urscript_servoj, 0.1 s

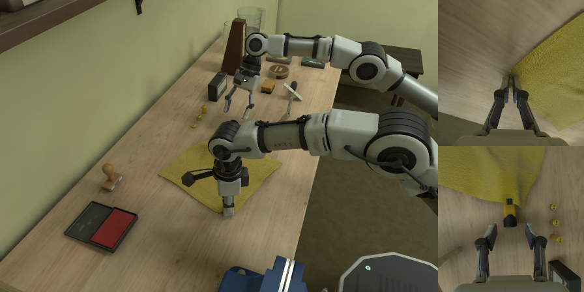R joints 124 -7 35 25 -77 92, 750 -94 67, 16 37 -91, 99 -3 17, 55. L joints 138 0 70 0 -68 27, 650 248 18, 0 0 -100, 46 -89 0, 6. Torso joints 435. Camera 460 754 687, 29 -70 -65, -93 -37 -2
servoj([2.1581, -0.1135, 0.6108, 0.4352, -1.3420, 1.6090]) # right
rq_move(108) # right
servoj([2.4104, -0.0003, 1.2154, -0.0003, -1.1911, 0.4775]) # left
rq_move(238) # left
set_torso([0.435])

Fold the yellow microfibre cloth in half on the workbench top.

servoj([2.1573, -0.1134, 0.6088, 0.4351, -1.3432, 1.6095]) # right
servoj([2.4029, -0.0056, 1.2036, 0.0037, -1.1960, 0.4794]) # left
rq_move(244) # left
